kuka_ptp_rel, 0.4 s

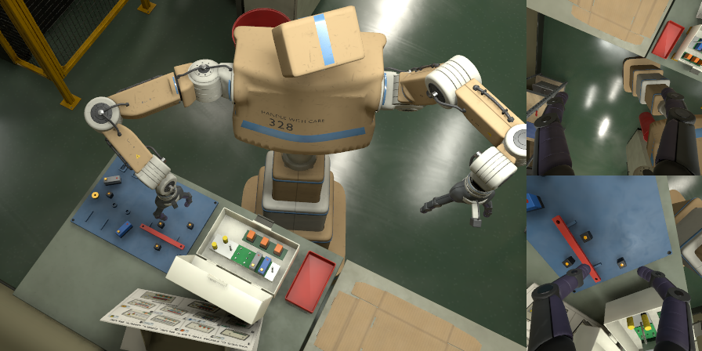R joints 96 68 -118 124 -69 -11 14, 270 -393 113, 1 1 -100, -62 78 0, 65, tips 0 -41 146, 0 40 146. L joints 155 3 142 69 85 76 -42, 378 373 517, 0 0 -100, 0 -100 0, 126, tips 0 75 146, 0 -74 147. Torso joints 650. Base. Camera 882 -37 1718, -43 -5 -90, -8 100 -1

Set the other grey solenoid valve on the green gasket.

R: PTP_REL {A1 -1.03, A2 20.57, A3 0.43, A4 -6.74, A5 0.29, A6 0.95, A7 -17.03}
R: GRIP(65.6)
L: PTP_REL {A1 -0.12, A2 0.13, A3 0.21, A4 -0.17, A5 -0.13, A6 0.12, A7 0.05}
